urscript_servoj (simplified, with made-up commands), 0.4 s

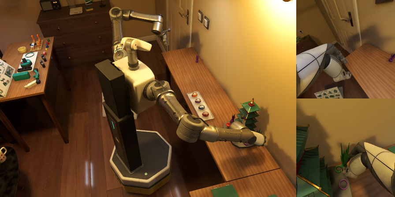R joints 95 129 -126 97 -95 19 -113, 416 -710 849, 45 23 -86, 46 -89 0, 6, tips 16 36 133, 17 67 135, 7 49 67, -11 46 60. L joints 118 85 -106 118 -105 78 -67, 565 319 1002, 20 -16 -97, -62 -79 0, 18, tips 15 -27 134, 17 -75 135, 7 -47 80, -11 -43 71. Torso joints 583. Base. Camera -511 -1066 1995, 38 63 -68, 81 -58 -8
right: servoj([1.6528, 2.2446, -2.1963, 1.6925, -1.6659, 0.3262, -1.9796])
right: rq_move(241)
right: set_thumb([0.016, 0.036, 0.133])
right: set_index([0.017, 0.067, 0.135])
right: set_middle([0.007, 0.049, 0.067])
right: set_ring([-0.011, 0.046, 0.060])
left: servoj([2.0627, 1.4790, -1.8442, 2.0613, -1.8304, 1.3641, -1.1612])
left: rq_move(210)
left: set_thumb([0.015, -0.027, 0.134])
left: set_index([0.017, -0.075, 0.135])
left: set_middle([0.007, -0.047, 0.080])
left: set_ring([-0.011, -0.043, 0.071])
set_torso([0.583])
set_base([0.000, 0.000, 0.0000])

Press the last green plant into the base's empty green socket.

right: servoj([1.6513, 2.2284, -2.1957, 1.6950, -1.7008, 0.3265, -1.9326])
right: rq_move(255)
right: set_thumb([0.022, 0.073, 0.115])
right: set_index([0.024, 0.030, 0.116])
right: set_middle([0.007, 0.048, 0.068])
left: servoj([2.0621, 1.4784, -1.8443, 2.0602, -1.8305, 1.3635, -1.1615])
left: set_thumb([0.015, -0.026, 0.134])
left: set_index([0.016, -0.075, 0.135])
left: set_middle([0.006, -0.047, 0.081])
set_base([0.000, 0.000, -0.0004])
